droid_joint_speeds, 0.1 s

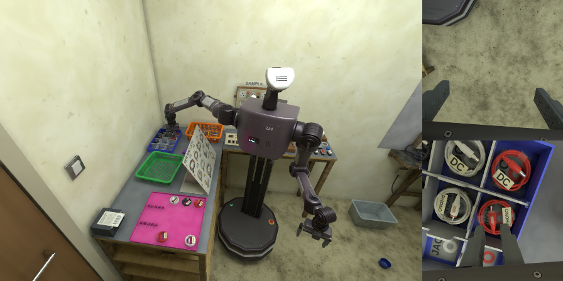R joints 90 123 -127 51 -58 16 -16, -83 -772 861, -8 -7 -99, -66 76 0, 19. L joints -17 0 20 119 25 -104 -43, 323 368 841, 0 0 -100, 0 100 0, 110. Torso joints 778. Base. Camera 991 143 1818, -72 -37 -59, -46 89 0

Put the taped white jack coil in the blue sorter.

[-0.31, 0.23, 0.83, 0.92, -0.51, -0.44, 0.26, 0.82, 0.00, 0.04, -0.02, 0.06, 0.00, -0.08, 0.04, 0.00, -0.026, 0.000, 0.000, 0.00]
